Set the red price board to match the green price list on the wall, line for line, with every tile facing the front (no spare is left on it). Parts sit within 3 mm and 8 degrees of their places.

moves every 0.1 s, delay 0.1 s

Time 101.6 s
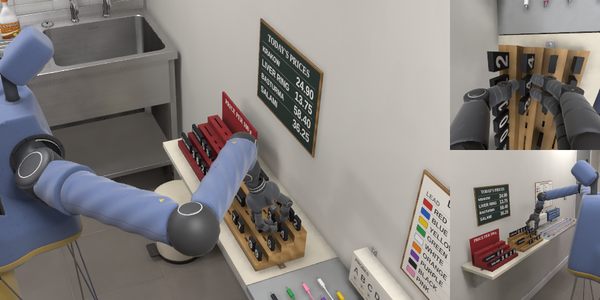C535 R543833622539591516416542465022t500477676i515521678m485521678e482734506

R499498501
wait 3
Rt500505500i500495500m500496501
hold
Rt500505500i500495500m500495500
Rt500505500i500494500m500494500
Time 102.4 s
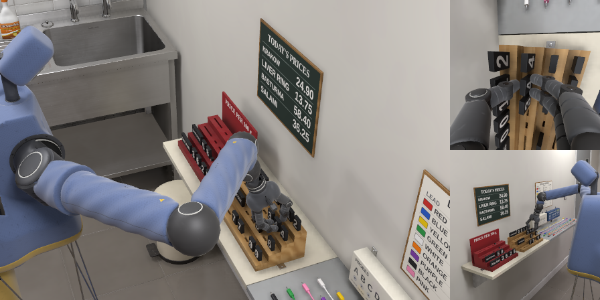C535 R544832622539591516416542465015t500480677i515518678m485518679e482734506

Rt500501500i500499500m500494500
Rt500506497i500496498m500496498
Rt500511495i500492496m500493496
Rt500516493i500489495m500490495
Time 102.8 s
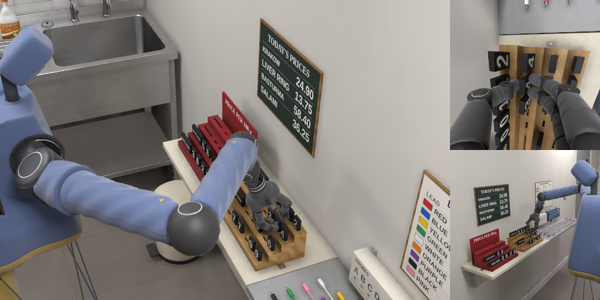C535 R543832622539591516416542465013t500481677i515516678m485516679e482734506

R499495500
R499490500
R498482501t500512495i500489496m500489496
R498475501
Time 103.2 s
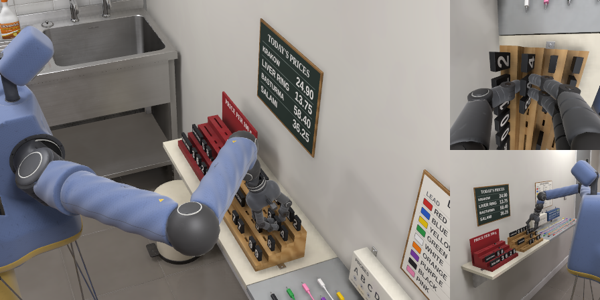C535 R543830622538591516416542464010t500483676i515516678m485516678e482733506

R495468504
R491460511e499483506
R484462523e504476516
R478474537499500501500e513475529
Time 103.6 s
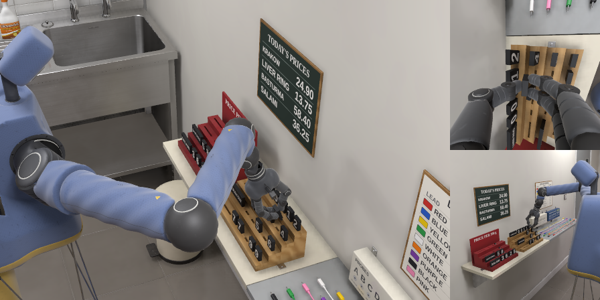C535 R541816625539591516416542465007t500485675i515515677m485515678e482726509

R475488545499500503500e518476539
R475497549498500504500e521478545
R475502548498500504500e521482547
R474502548498499505500e519483549
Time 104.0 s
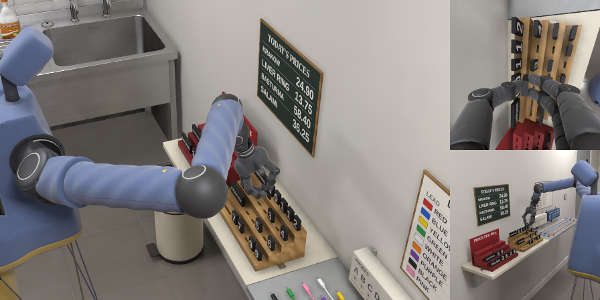C535 R531813644536592514415538464007t500485675i515515677m485515678e490715529

R474500548498500506500e518485550
R473501548498500506500e515484552
R474502549498500507500e508474555
R474502549498499507500e505474555
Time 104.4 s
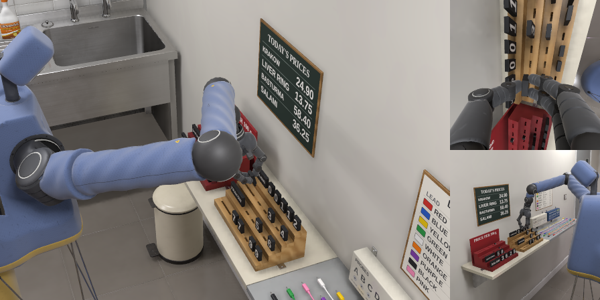C535 R520814663528595511412530463007t500485675i515515677m485515678e496705553

R475501548498499507500e507485553
R475502547498500507500e509495551
R475502547498500506500e507498551
R474502548498500506500e505499552
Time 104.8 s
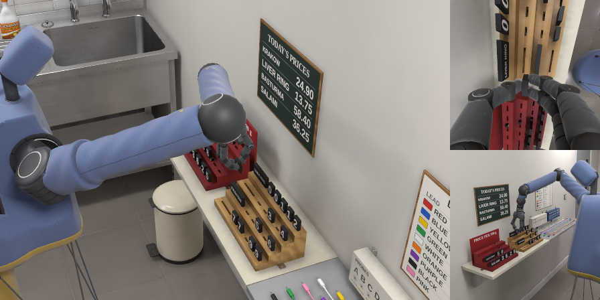C535 R510816684518598507410520462007t500485675i515515677m485515678e498700576

R474502548498499506500e504501551
R474501548498499505500e503503550
R475505547499500504500e502506549
R475510547499500504500t500509497i500489496m500489496e502509549
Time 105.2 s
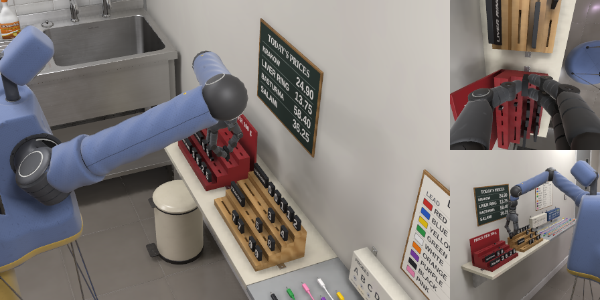C535 R499817704511599503409511461007t500485675i515515677m485515678e499700599

R479517540e503513543
R484527528500500501500e505519532
R490529515e506520519
R496523506e506516509
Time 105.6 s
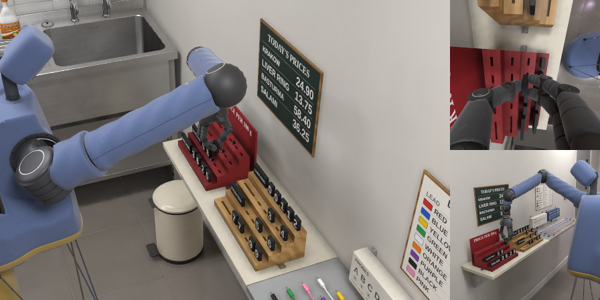C535 R491827718508600502408508461007t500484675i515514677m485514678e500706615

R499513501
hold
hold
hold
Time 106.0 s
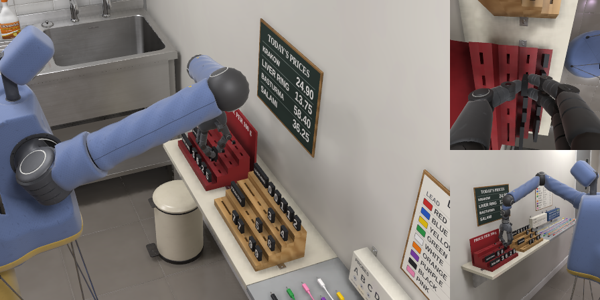C535 R491832719508600503408508461007t500484675i515514677m485514678e501708616

R499502501
R499505501
R499507500499500501500
R499506500
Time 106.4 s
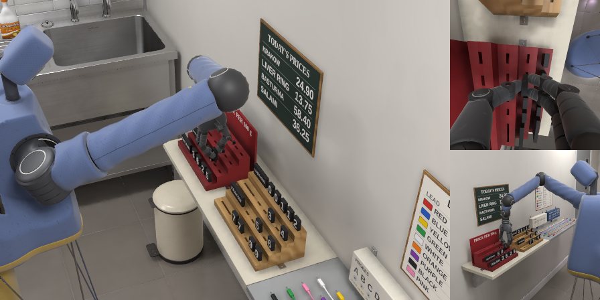C535 R491834719507600503408508461007t500484675i515514677m485514678e501709616

R498505500500500500500
R498505500
R499505500
R499505501
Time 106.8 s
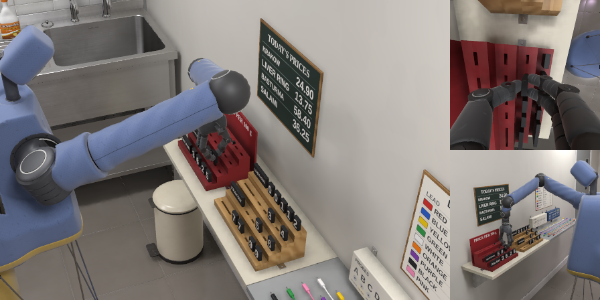C535 R491836719507600502408507461007t500484675i515514677m485514678e502711616

hold
hold
hold
hold
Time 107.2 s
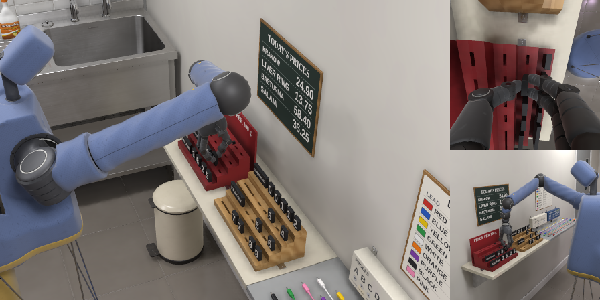C535 R491838719507600502408507461007t500484675i515514677m485514678e502712617

hold
R498501500502500494500t500508497i500491496m500491496
R497503499505500488500t500507498i500492497m500492497
R496503499506500485500t500506498i500493497m500493497
R496503499506500484500t500506498e496494507
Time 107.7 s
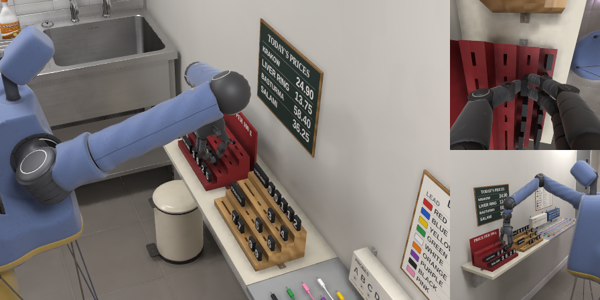C535 R491839719517598507410519461008t500484676i515514677m485514677e502710617

R496503500506500484500t500506498i500494498m500494498e495494511
R496503500506500485500i500495498e496496511
R498501500504500491500t500506498m500495498e498499507
R499500500502500496500
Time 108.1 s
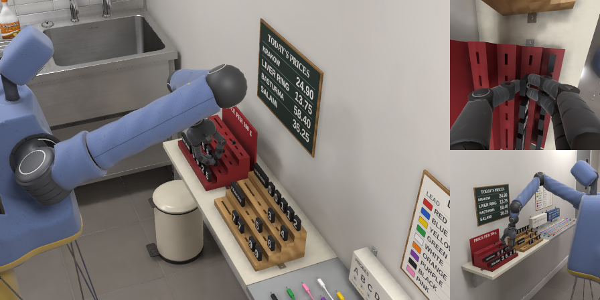C535 R490840719537592515416540464009t500482677i515514677m485514677e499707621

hold
hold
Rt500505498i500497499m500496499
Rt500502500i500499500m500499500
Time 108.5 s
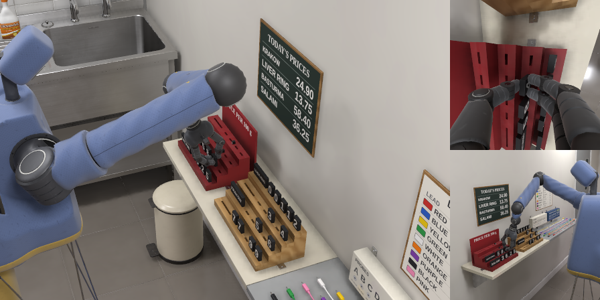C535 R490840719539591516417542464009t500482677i515514677m485514677e499707622

Rt500499500i500501500m500501500
Rt500497500i500502500m500502500
Rt500496500i500503500m500503500
R500499501t500495500i500503500m500504500
Rt500494501i500503500
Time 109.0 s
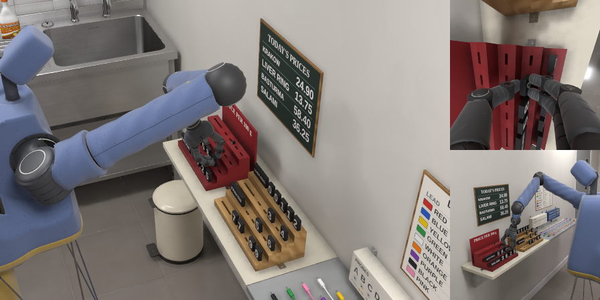C535 R490840719539591516417542464013t500482676i515518677m485518677e499707622

Rt500493501m500501500
Rt500492502i500500499
Rt500492502i500499500
R500498501t500491502
R500492501
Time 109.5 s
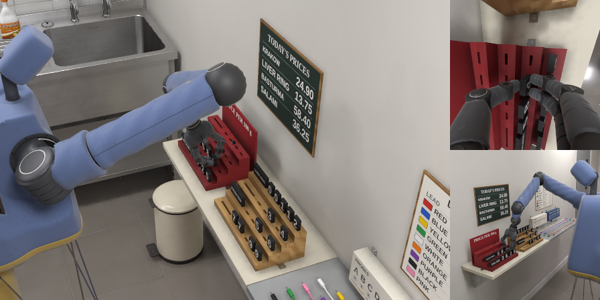C535 R490840719539591516417542464016t500480676i515519677m485519677e499707622

R500484501t500490503
R499472498t500500501i500501500m500501500
R501463494t500504499i500502500m500502500
R509460484i500502501m500502501e495479467
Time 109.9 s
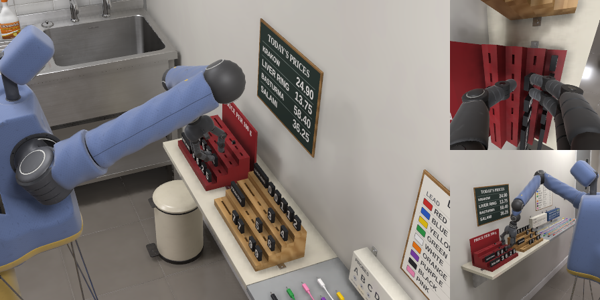C535 R491830718539591516417542464023t500474678i515519677m485520677e497701617

R519465473t500503499i500502501e498483454
R527473464e502492445
R531482460e504500442
R533487459e504505443
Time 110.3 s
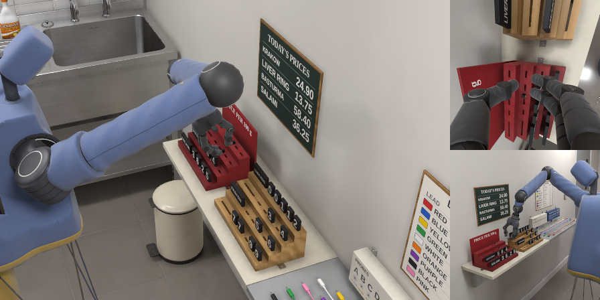C535 R501818704539591516417542464022t500476677i515521678m485521678e497696595

R533488460e502506443
R532488459500501500500e500507444
R531489459e498509445
R532488459e496510446
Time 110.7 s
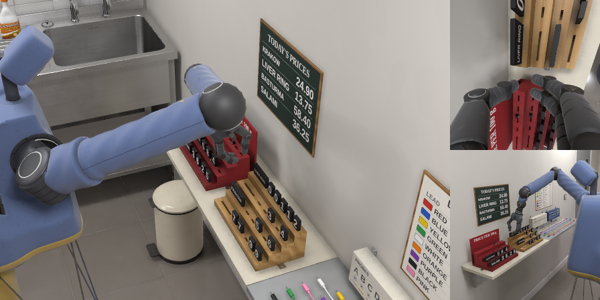C535 R516814686538591516416542465022t500477677i515521678m485521678e497699572

R533488459e494510447
R533488458e493512449
R533490459e493514452
R531498461e494517457
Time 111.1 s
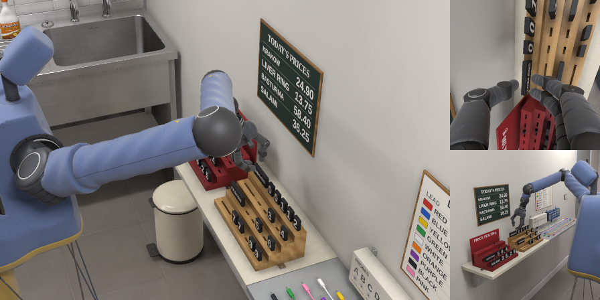C535 R531810668538591516416541465022t500477677i515521678m485521678e494703550

R529506466e496519465
R519513479e500517478
R509515491e503514491
R502510498e503509497
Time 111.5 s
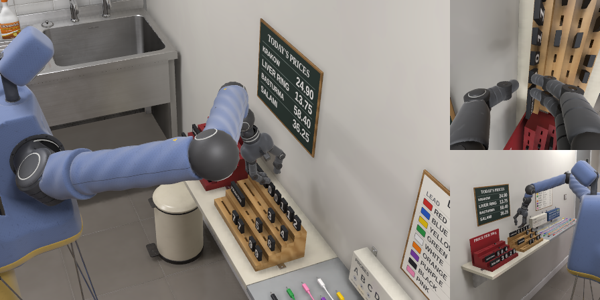C535 R540814658538591516416541465022t500477677i515521678m485521678e493709541

R499503500e502506498
Re500501497
hold
hold
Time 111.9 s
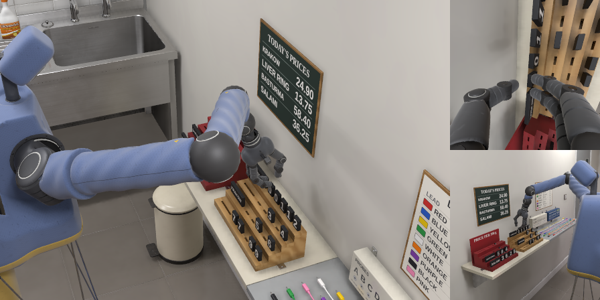C535 R540816658538591516416542465022t500477677i515521678m485521678e493709541

R499504502
R499510502500499500500
R499515502
R499517500
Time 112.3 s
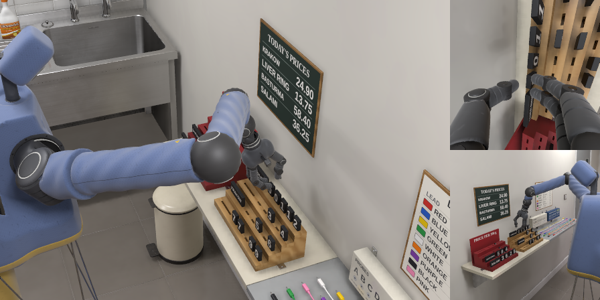C535 R540820659538591516416541464022t500477677i515521678m485521678e494711541

R498516500
R498511500
R498505501
R498501501
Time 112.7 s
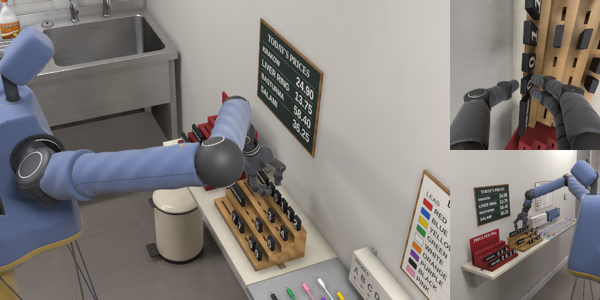C535 R540825658538591516416541464022t500477677i515521678m485521678e496714542

hold
hold
Rt500505500i500496500m500496500
Ri500495500m500495500
Rt500505500i500495500m500495500
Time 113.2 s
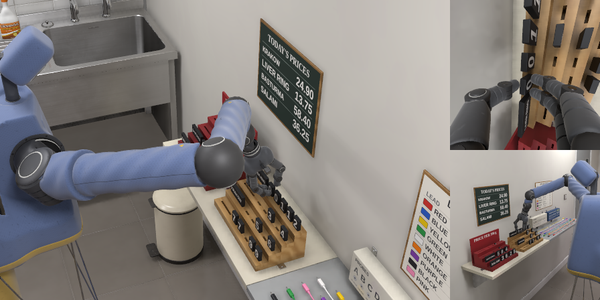C535 R540825658538591516416541464016t500480677i515519678m485519678e496714542

Rt500505500i500495500m500495500
Rt500501500i500499500m500499500
Rt500506497i500496498m500496498
Rt500511495i500492496m500491496
Rt500515493i500488495m500488495
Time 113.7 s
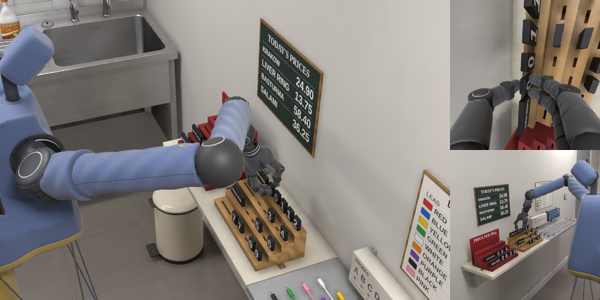C535 R540825658538591516416541464012t500483676i515517678m485517678e496714542

R499497500t500513495
R499492500
R499485501
R498477501e494489497
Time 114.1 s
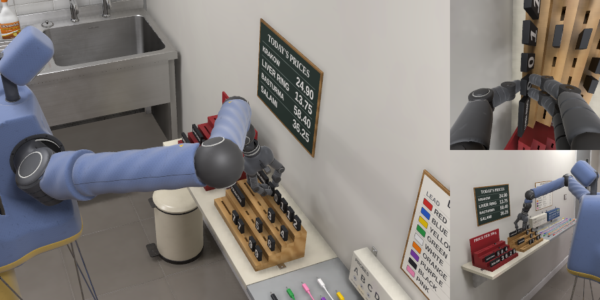C535 R540824658538591516416541464010t500484676i515516678m485516678e495713541

R496470502
R489463509499500500500
R480462518499500502500
R472475530498500504500
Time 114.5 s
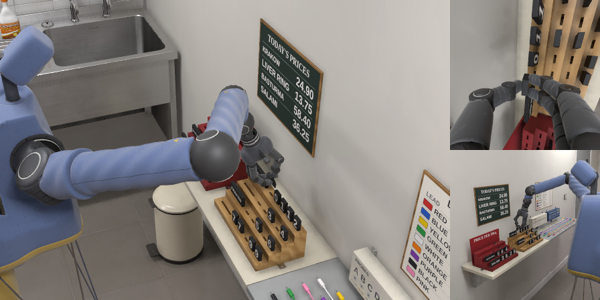C535 R537811661538591516416541464007t500485676i515515677m485515677e493705544

R466492538497500506500e506483543
R464505542496500507500e509486550
R464508543496500508500e510492551
R464510542497500509500e509497550
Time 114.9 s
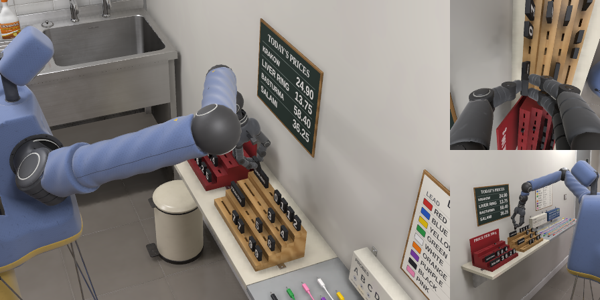C535 R523809676530595512413532462007t500485675i515515677m485515677e496699564

R464510542497500510500
R464509541497500510500
R464510542497500509500
R465515541497500508500e506507550
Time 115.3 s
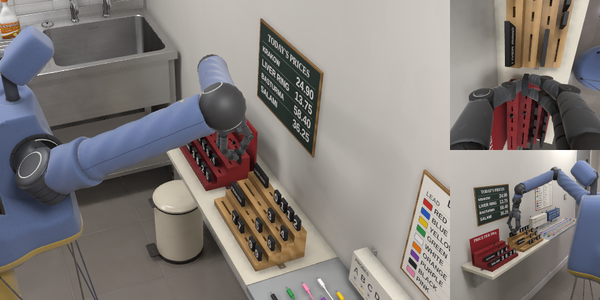C535 R508814693517598507410518462007t500485675i515515677m485515677e498699586

R468521538497500507500e505509548
R475528529498500505500
R483532518499500503500
R492528508
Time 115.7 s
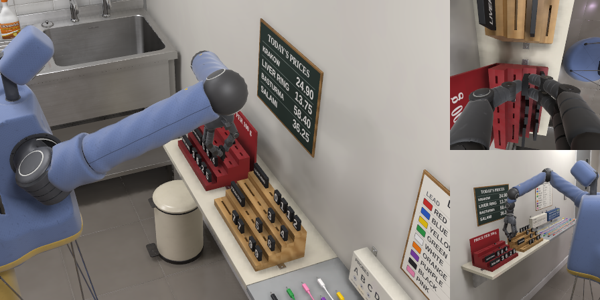C535 R496824707509600502408509461007t500485675i515515677m485515677e501704603

R497519503
R498509500
hold
hold
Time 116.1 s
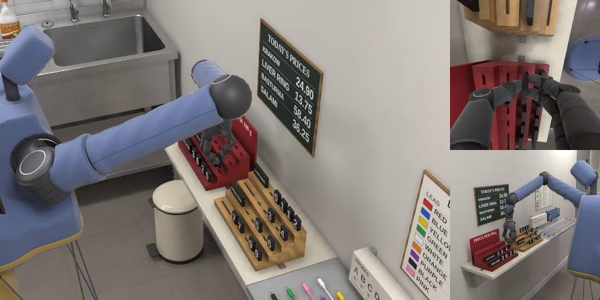C535 R495832708508600503408508461007t500485675i515515677m485515677e502707605

hold
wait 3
R499499500
hold
hold
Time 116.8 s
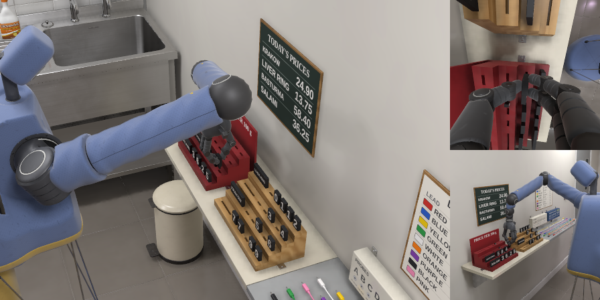C535 R495832708508600503408508461007t500485675i515515677m485515677e502708605

hold
R499502501501500500500
R500504501
R500506500
R499506500
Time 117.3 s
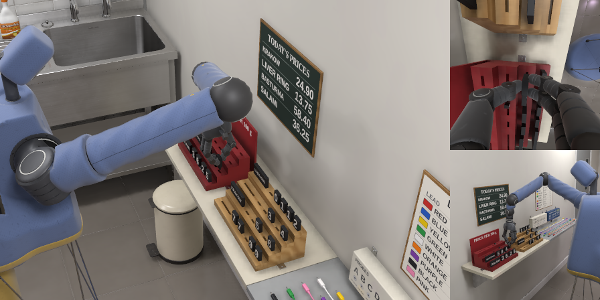C535 R496834709508600504408509461007t500485675i515515677m485515677e503709604

R499505501
R499504501
R499504500500501499500
R498504500
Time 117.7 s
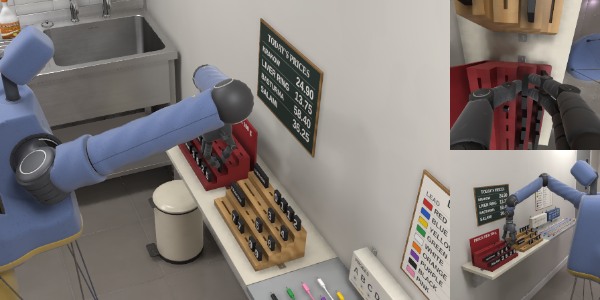C535 R496836709508600504408509462007t500485675i515515677m485515677e504711605

R498502501
hold
R499499500
hold
R498499500501500499500t500509496
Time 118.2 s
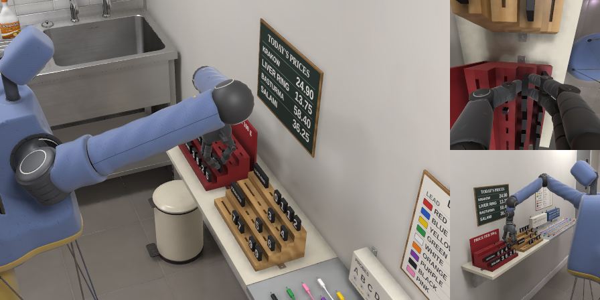C535 R496837709508600504408509462007t500485675i515515677m485515677e504711605

R498501500502500494500t500508497i500491497m500491497e499497499
R497503500504500489500t500507498i500492497
R496503500506500486500t500506498m500492497
R496503500506500485500i500493498m500493498
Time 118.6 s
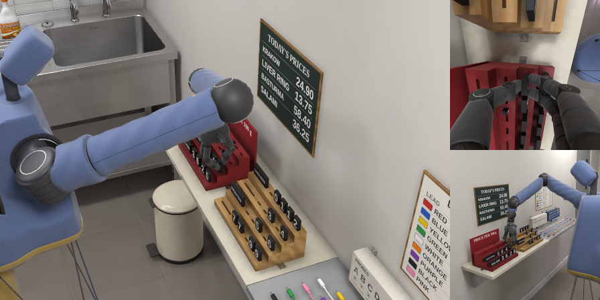C535 R496839709518598508409520462008t500484676i515515677m485515677e503710605

R496503499506500485500t500506497i500494498
R497503500506500486500m500494498
R498502500504500491500i500495498
Rt500507497
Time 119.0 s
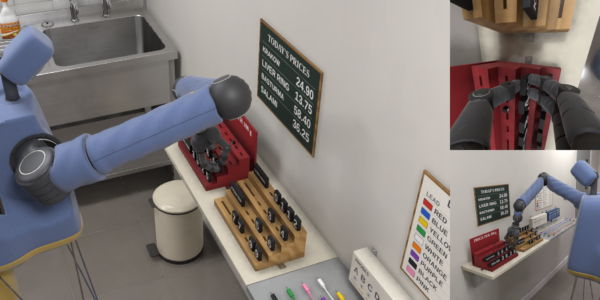C535 R495840708537592516415540465009t500483677i515515677m485515677e502709608

hold
Ri500496499m500495499
Rt500505498i500497499m500496499
Rt500502500i500499500m500499500
Rt500499500i500501500m500501500
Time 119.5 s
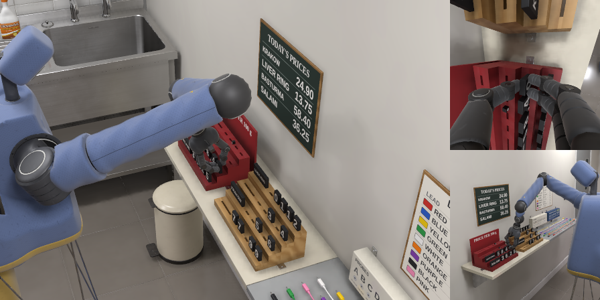C535 R495840708538591517416541465010t500483677i515515677m485515677e502709608

Rt500497500i500502500m500502500
Rt500496500i500503500m500503500
Rt500495500i500503500m500503500
Rt500494501
Rt500493502
R499498501t500492502
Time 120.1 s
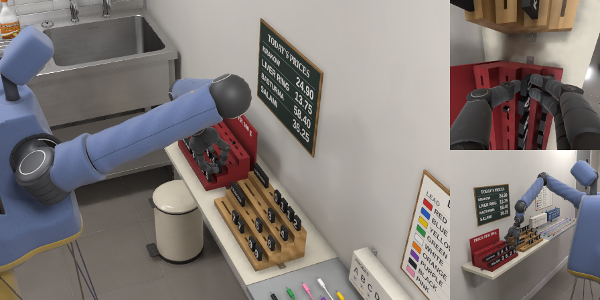C535 R495840708538591517416542465015t500482675i515520677m485520678e502709609

R499493501t500491502i500499500e498495498
R499485501t500491502
R498475500t500496501i500500501
R500466497t500501500i500501501m500501500
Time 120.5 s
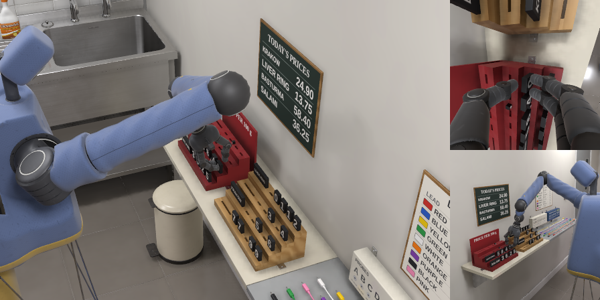C535 R495835708538591517416542465023t500474677i515519677m485520678e501705607

R508461490i500502501
R518461482t500502499e494483462
R527468475m500501500e496489455
R533475472t500501500i500501500e498497452
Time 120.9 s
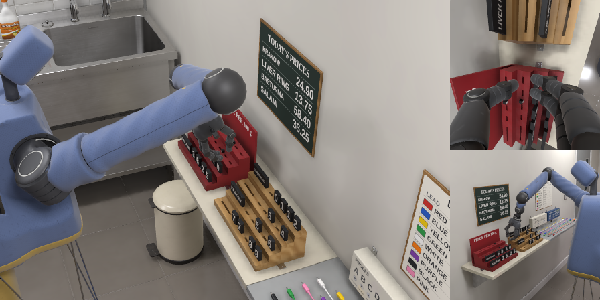C535 R502820701538591517416542465022t500476676i515521678m485521678e498697592

R536481470499500500500e499503452
R536483469e499505453
R536484469e498506455
R536485470e497507458
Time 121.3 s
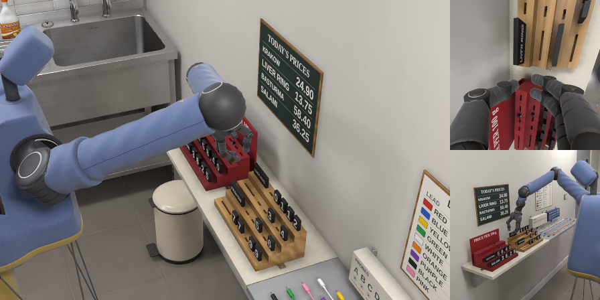C535 R518813688538591516416541465022t500477677i515521678m485521678e497698573

R534493471e499511463
R531502474e501514470
R521511484
R510514494
